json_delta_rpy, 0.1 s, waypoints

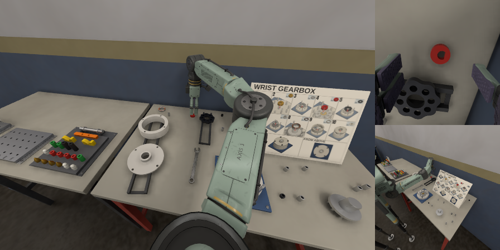R 850 111 63, -2 0 -100, 98 18 -2, 87. Base. Head 12 42. Camera 238 18 487, 73 15 -67, 21 -98 0

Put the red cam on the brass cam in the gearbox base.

{"arm": {"position": {"x": 2.9, "y": -0.1, "z": -1.0}, "rotation": {"roll": 0.1, "pitch": -0.6, "yaw": -0.2}}, "base": {"forward": 0.0, "left": 0.2, "turn_left": 0.0}, "head": {"pan": 0.1, "tilt": 0.0}}
